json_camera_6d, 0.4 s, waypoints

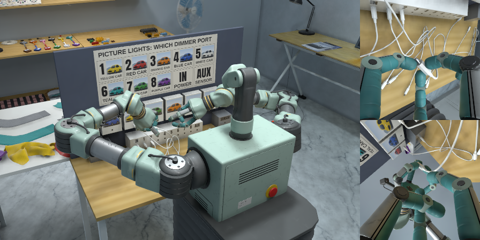R -30 -3 1518, -89 41 18, 23 75 -62, 31, tips 0 28 102, 18 11 146, -18 10 146. L -112 39 1533, 32 44 84, 40 -87 30, 15, tips 0 17 132, 12 -7 132, -13 -7 132. Base. Camera 924, 0 -88 -47
{"right": {"position": [-0.030, -0.003, 1.518], "rotation": [0.387, 0.513, 0.766, 0.227, 0.753, -0.618], "gripper": 0.031, "thumb": [0.000, 0.028, 0.102], "index": [0.018, 0.011, 0.146], "middle": [-0.018, 0.010, 0.146]}, "left": {"position": [-0.112, 0.039, 1.533], "rotation": [-0.861, -0.240, 0.449, 0.398, -0.867, 0.300], "gripper": 0.015, "thumb": [0.000, 0.017, 0.132], "index": [0.012, -0.007, 0.132], "middle": [-0.013, -0.007, 0.132]}, "base": [0.000, 0.000, 0.000]}

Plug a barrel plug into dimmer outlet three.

{"right": {"position": [-0.030, -0.002, 1.518], "rotation": [0.387, 0.513, 0.766, 0.227, 0.753, -0.618], "gripper": 0.031, "thumb": [0.000, 0.028, 0.102], "index": [0.018, 0.011, 0.146], "middle": [-0.018, 0.010, 0.146]}, "left": {"position": [-0.113, 0.033, 1.542], "rotation": [-0.757, -0.311, 0.575, 0.467, -0.873, 0.141], "gripper": 0.011, "thumb": [0.000, 0.014, 0.131], "index": [0.010, -0.006, 0.131], "middle": [-0.013, -0.005, 0.132]}, "base": [0.000, 0.000, 0.000]}
